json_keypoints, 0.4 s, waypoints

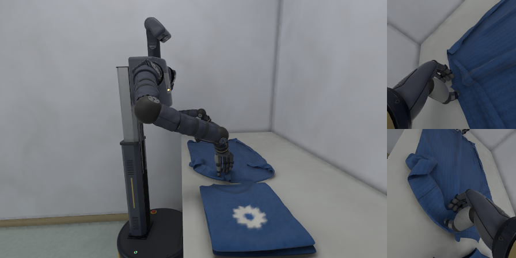R 416 -286 26, -2 -9 -100, 26 96 -9, 30, tips 15 24 124, 21 70 125, 4 69 125, -12 70 121, -27 72 109. L 407 311 22, 3 1 -100, -98 -19 -4, 37, tips 15 -21 124, 21 -73 125, 4 -73 125, -12 -73 122, -28 -74 109. Base. Camera 378 -1178 447, -9 97 -23, 100 9 -2
{"right": {"points": [419.2, -275.0, 145.6, 409.8, -309.9, 28.5, 422.9, -261.5, 23.8], "thumb": [15.1, 24.0, 124.3], "index": [21.2, 69.5, 125.3], "middle": [3.8, 69.1, 125.0], "ring": [-12.2, 70.2, 121.2], "little": [-27.3, 71.8, 108.8]}, "left": {"points": [402.8, 309.4, 142.3, 379.2, 305.5, 21.4, 434.7, 316.1, 23.4], "thumb": [15.0, -21.3, 124.2], "index": [20.7, -72.8, 125.2], "middle": [4.0, -72.9, 125.4], "ring": [-12.4, -73.1, 121.5], "little": [-27.9, -74.5, 109.1]}, "base": [0.0, 0.0, 0.000]}

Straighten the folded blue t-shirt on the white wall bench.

{"right": {"points": [420.0, -274.2, 162.0, 410.6, -309.0, 44.8, 423.7, -260.6, 40.1], "thumb": [14.6, 24.1, 124.1], "index": [21.2, 69.4, 125.3], "middle": [4.0, 69.7, 124.7], "ring": [-12.2, 70.3, 121.1], "little": [-27.2, 71.9, 108.8]}, "left": {"points": [404.1, 293.8, 190.0, 380.3, 291.4, 69.0, 436.8, 298.9, 71.2], "thumb": [14.9, -21.1, 124.2], "index": [20.6, -73.3, 125.7], "middle": [3.7, -73.2, 125.0], "ring": [-12.1, -73.2, 121.2], "little": [-27.8, -74.5, 109.1]}}
